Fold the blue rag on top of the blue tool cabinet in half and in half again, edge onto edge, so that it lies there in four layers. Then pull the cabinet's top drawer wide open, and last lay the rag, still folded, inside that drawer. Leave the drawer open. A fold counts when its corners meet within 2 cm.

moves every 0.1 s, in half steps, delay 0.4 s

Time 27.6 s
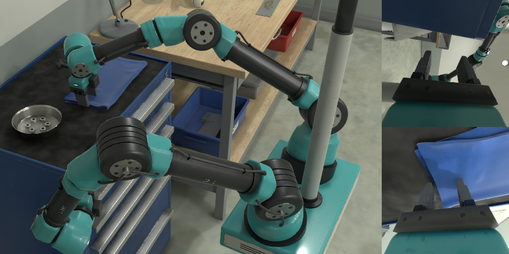C537 R423767632504599510534489593047 L439781544509500600500400500056

R500508500500502500492
R501506502
R503506507500500498490
R504506507
R504506507500500500490
R504506509500500500490
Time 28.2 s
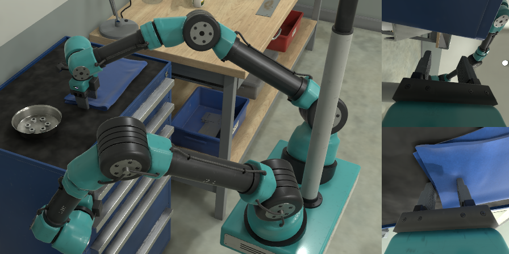C537 R423768632503599510535490593039 L439781544509500600500400500056

R504506507500500500490
R504506507500500500490
R503508507499500498492
R502506509499500498493
R503506507500500500494
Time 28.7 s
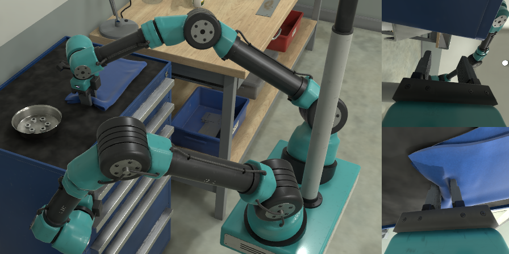C537 R424768634503599510535489593016 L439781544509500600500400500056

R503508507500500500495
R503508505500500500495
hold
hold
hold
